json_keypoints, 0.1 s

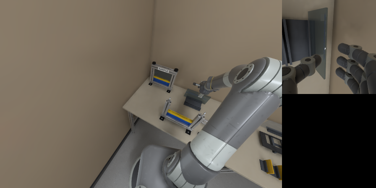R 704 -266 184, 56 -20 -80, 75 -29 59, 32, tips 0 -28 176, 30 27 178, 0 27 178, -30 27 178. Base. Camera 16 172 821, 64 12 -76, 19 -98 0
{"arm": {"points": [636.7, -241.5, 280.5, 684.2, -258.2, 168.5, 723.3, -273.2, 199.4], "thumb": [0.0, -28.4, 175.7], "index": [30.3, 26.7, 178.0], "middle": [0.0, 26.9, 178.1], "ring": [-30.3, 27.1, 178.5]}, "base": [0.0, 0.0, 0.000]}

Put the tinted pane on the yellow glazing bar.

{"arm": {"points": [659.1, -250.8, 282.3, 690.0, -261.4, 163.9, 733.2, -277.9, 188.2], "thumb": [0.0, -28.8, 175.9], "index": [30.3, 26.8, 178.4], "middle": [0.0, 26.9, 178.4]}, "base": [-0.1, 0.0, 0.000]}
